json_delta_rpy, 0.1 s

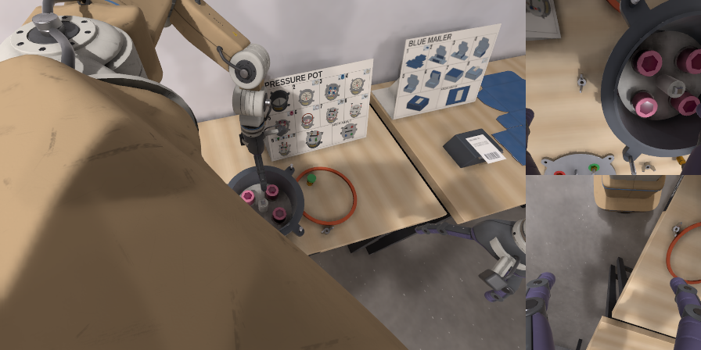R 399 -93 298, 0 0 -100, 0 100 0, 126, tips 0 -74 146, 0 74 147. L 251 378 173, -2 -6 -100, -34 -94 6, 126, tips 0 94 132, 0 -93 135. Base. Head 55 60. Camera 54 57 757, 28 41 -87, 82 -57 0

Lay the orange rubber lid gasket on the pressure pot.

{"left": {"position": {"x": 7.1, "y": -5.2, "z": 6.9}, "rotation": {"roll": 0.1, "pitch": -0.2, "yaw": 0.0}, "thumb": {"thumb_x": 0.0, "thumb_y": -2.7, "thumb_z": 2.1}, "index": {"index_x": 0.0, "index_y": 3.0, "index_z": 2.0}}}
